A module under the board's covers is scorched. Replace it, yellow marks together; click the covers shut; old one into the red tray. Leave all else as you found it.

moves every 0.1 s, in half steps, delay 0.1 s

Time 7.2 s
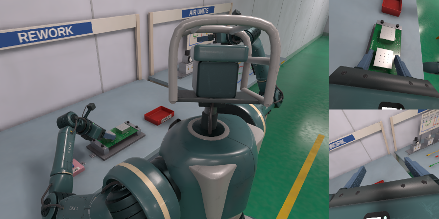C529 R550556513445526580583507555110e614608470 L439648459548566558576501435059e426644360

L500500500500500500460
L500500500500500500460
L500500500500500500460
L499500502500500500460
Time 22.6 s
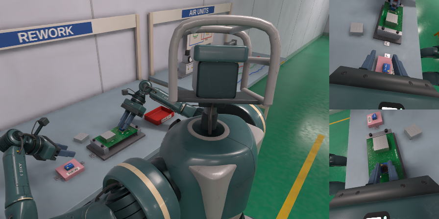C529 R452647471452568445425499566021e545639478 L408644424549565559577501436045e417641334

L501510488498504499500
L500508497
L500504500
hold
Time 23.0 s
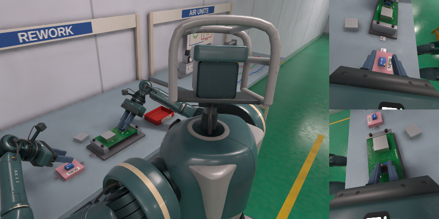C529 R452647471452568445425499566021e545639478 L408646420551564557574500433044e417642331

hold
R501494498 L501512498500498500494
R503486500 L501526498500496500490
R506474505500502500500 L501534498500496500500
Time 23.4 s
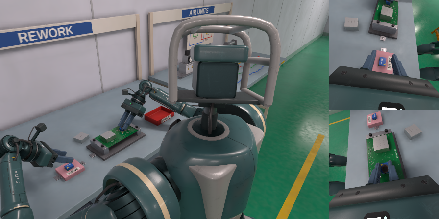C529 R452647471452569445425499566021e545639478 L408647420551564557575500434042e417643330

R512464514499508502500 L502532497
R524476531500516500500 L501528498500498500500
R538486546500522500500e547504508 L500520500500498500466
R551494556500528500500e561508506 L500508500
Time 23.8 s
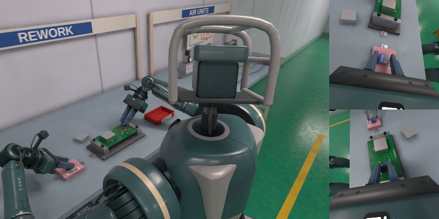C529 R455642474448569449429499570021e548637480 L408654419550564558576500435034e419645328

R556498565500532500500 L500504500
R558500566500532500500
R558502566500532500500
R557502568500534500500
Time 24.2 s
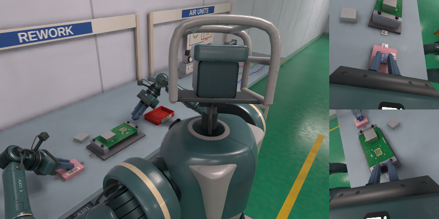C529 R467641487438568461447499585021e562638481 L408655419549564559577500436021e419646327

R557500568500534500500
R559500567500532500500
R561500569500532500500
R559502567500534500500e554492491
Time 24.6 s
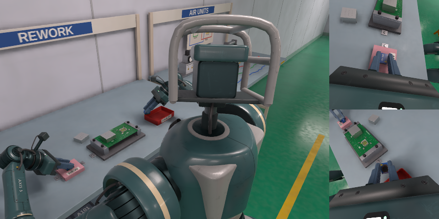C529 R480641502430568478469499595021e577636480 L408655419549564559577500436021e419646327

R556502565501532498500
R548500556501528498500
R538500543500522500500
R522502524500512500500
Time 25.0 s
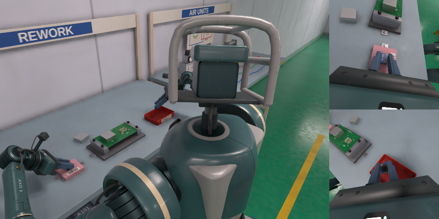C529 R492641515427568495492499600021e588634478 L408655419549564559577500436021e419646327

hold
R500500500
hold
hold
hold
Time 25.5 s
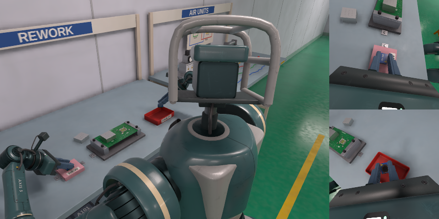C529 R494641518427568499498499600021e591633478 L408655419549564559577500436021e419646327

L500494500
L502486501
L507472508
L514464518
L528462539
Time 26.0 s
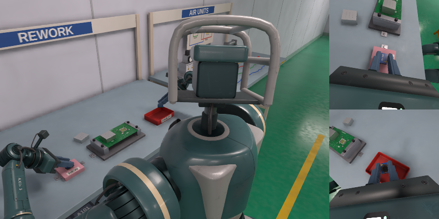C529 R494641518427568499497499600021e591633478 L409652420549564559577500436021e419645328

L544464558e501498551
L555466569e506500562
L559468575502500501500
L561472579
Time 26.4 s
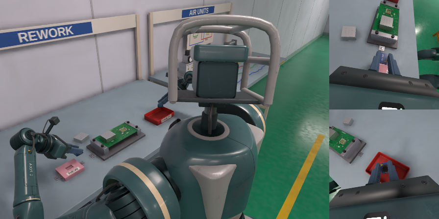C529 R494641519427568499497499600021e591633478 L418644431550564558576500435021e419644338

L561476579
L563482580
L562490577
L563496580
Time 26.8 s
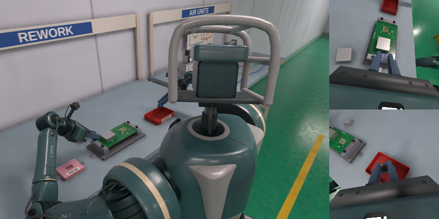C529 R494641518427568499497499600021e591633478 L431639448550564558576500435021e421641353

L562500577e532496567
L560506573
L552512564
L535518544
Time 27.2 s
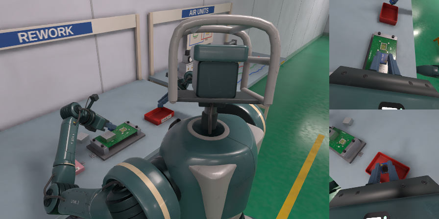C529 R494641518427568499497499600021e591633478 L444639465550564558576500435021e427640367

L522520527
L509514512
L502508504
L500506500
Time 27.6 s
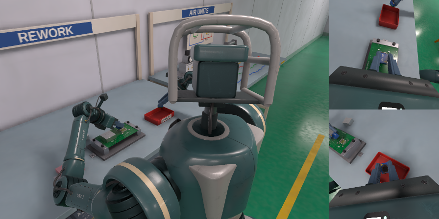C529 R494641518427568499497499600021e591633478 L450643472549564559576501435021e431640372

hold
hold
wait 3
L507502508
L514504515500498497500
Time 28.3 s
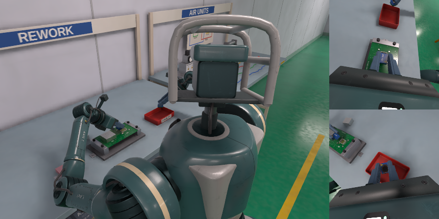C529 R494641518427568499497499600021e591633478 L450644472549564559576501435021e431640372

L514506515
L508508509
L505510504
L502512501
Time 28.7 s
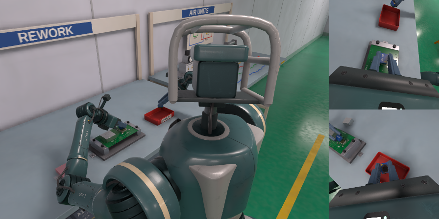C529 R494641518427568499497499600021e591633478 L452645474549564559577500436021e432640373

L500512500
L500514500
L499516502
L500520500
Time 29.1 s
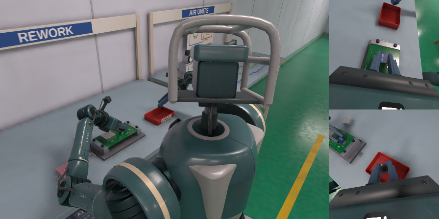C529 R494641518427568499497499600021e591633478 L452647475549564559577500436021e433641373

L500524500
L500530500
hold
L500526500
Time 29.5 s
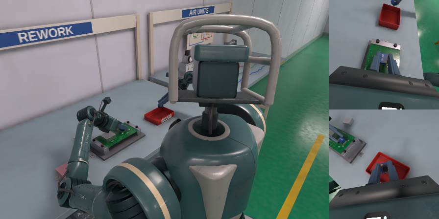C529 R495641518427568499497499600021e591633478 L452648475550562560577501436021e433642372

L500518500
L500508500
L500502500
L500496500
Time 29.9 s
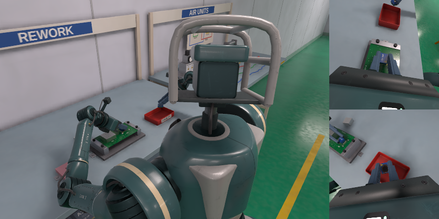C529 R495641518427568499497499600021e591633478 L452648475550563560577500436021e433642373

L500494500
hold
hold
L500496500500500500514
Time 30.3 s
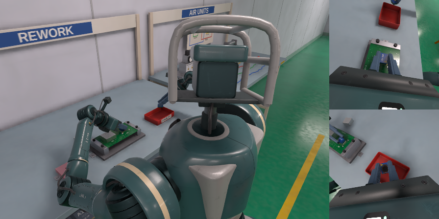C529 R494641519427568499497499600021e591633478 L452648475549564559577500436021e433641373

hold
hold
hold
hold
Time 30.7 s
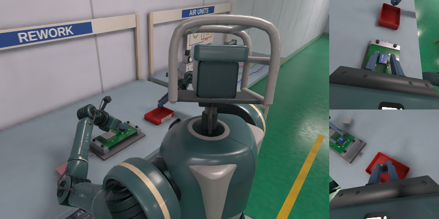C529 R494641518427568499497499600021e591633478 L452647475549564559577500436035e432641373

L496498499500500500505
L478486499500496500500
L455476496500492500509
L432474494500490500500
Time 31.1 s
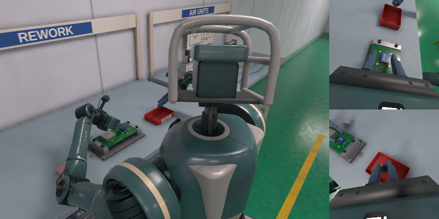C529 R494641519427568499497499600021e591633478 L449645475548564560578500437044e432640373

L416480492499488502509e482482491
L406490492499486502500
L400502493500484500505
L396508492502484501500
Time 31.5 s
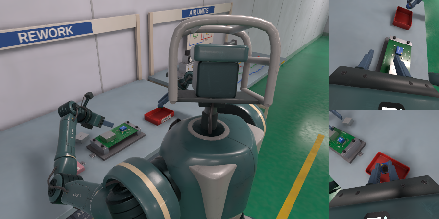C529 R494641518427568499497499600021e591633478 L431641473542564564584500445061e428636371

L400514493500486500500
L408516493500486500500
L419518494500488500500
L444522495500492503500
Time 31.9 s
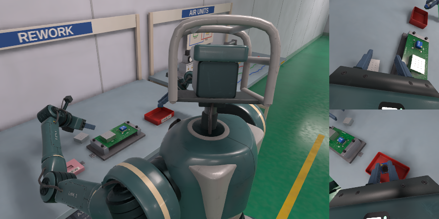C529 R494641518427568499497499600021e591633478 L410644471535564569589500454062e424632369

L465520496500494503500
L486516499
L496508499
L500504500
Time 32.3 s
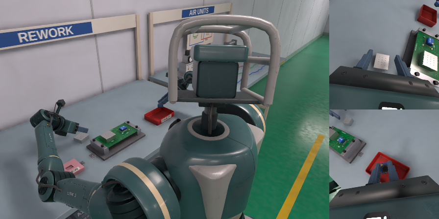C529 R494641518427568499497499600021e591633478 L403647470532564570591501458062e423631369

L500502500
hold
hold
L502516501
L499530502501500498497
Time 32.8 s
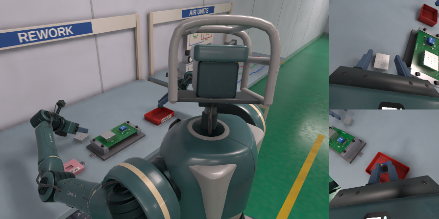C529 R494641518427568499497499600021e591633478 L403648470532564570591501458062e423631369

L499540502
L500538500
L501534498
L500522500
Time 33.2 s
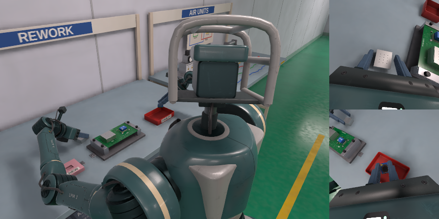C529 R494641518427568499497499600021e591633478 L403656470532564570591501458059e424634369

hold
L500504500
L500502500500500500460
L500502500500500500460
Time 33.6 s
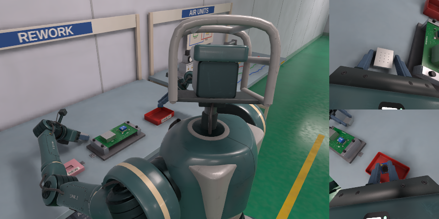C529 R494641518427568499497499600021e591633478 L403658470532564570591501458058e425635369

L500500500500500500460
L500500500500500500460
L500500500500500500490
L500500500500500500490
L500500500500500500490
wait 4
L506486499
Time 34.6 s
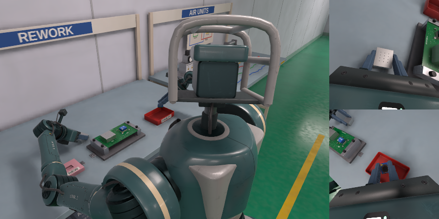C529 R494641518427568499497499600021e591633478 L403658470532564570591501458046e425635369

L514472498500502500500
L531460496500506500500
L546452495500510500500
L563448493500514500500e501506498
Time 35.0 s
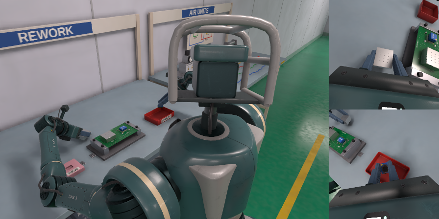C529 R494641518427568499497499600021e591633478 L408652470534564569589501455046e424635367

L576448492500516500500
L583458493500516500500
L587466491500516500500
L587480491498516499500
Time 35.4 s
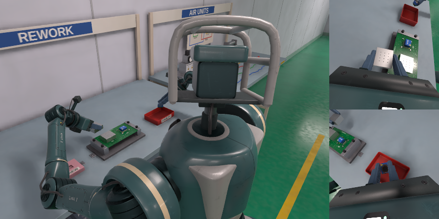C529 R494641518427568499497499600021e590633478 L425642468542564565584501445046e425636367

L587488491501516498500
L579494492501514498500
L560498493500510500500
L535500496
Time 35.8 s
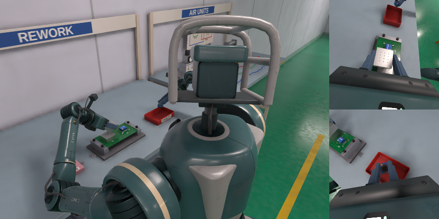C529 R494641518427568499497499600021e590633478 L442640467548564560577501437046e426639367

L511506498
L500506500
hold
hold
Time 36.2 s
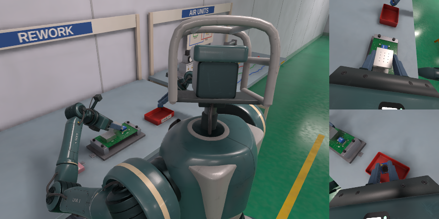C529 R494641518427568499497499600021e591633478 L445641466549564559577501436046e427640367

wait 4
L514502515
L527504530e521500528
L532510537
L529516534
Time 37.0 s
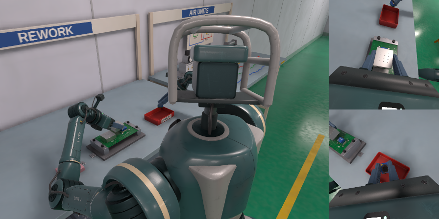C529 R494641518427568499497499600021e591633478 L448641469549564559576501436046e429640370

L518520523500500500500
L509522512
L505520504
L502516501
